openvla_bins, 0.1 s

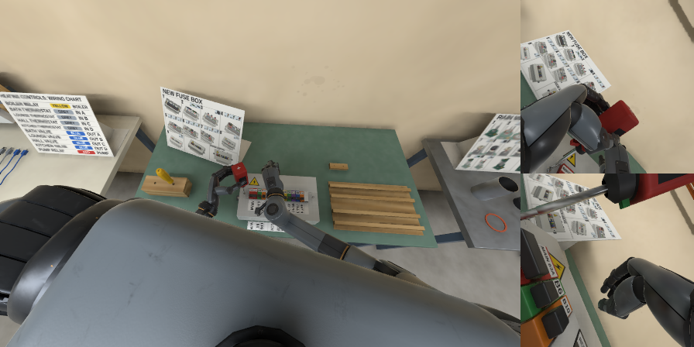R 56 -14 761, 28 -32 90, -39 -90 -20, 10, tips 17 33 124, 25 60 124, 6 60 125, -13 40 67. L -77 5 607, 89 -40 20, 45 79 -41, 36, tips 17 -18 123, 26 -69 125, 6 -70 125, -15 -70 121. Base. Head 17 63. Camera 1626, 0 -46 -89

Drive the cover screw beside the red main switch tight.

128 128 128 128 128 128 28 128 128 128 128 128 128 128 128 128 128 128 128 128 128 128 128 128 128 55 128 128 128 128 128 128 128 128 128 128 128 128 128 128 128 128 128
